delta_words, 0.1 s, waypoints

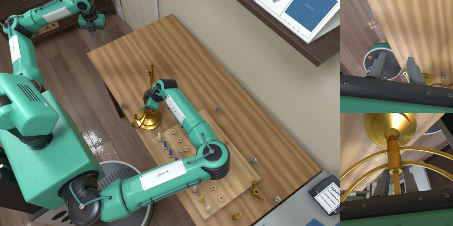R -147 1005 592, -52 84 12, -22 0 -97, 27. L -371 862 889, 0 100 0, 100 0 -2, 44. Base. Camera 1146, -3 88 48, 100 3 0

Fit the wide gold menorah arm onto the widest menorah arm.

R right 0 ccw 1 open 15 L right 1 tipaway 0 B500500500
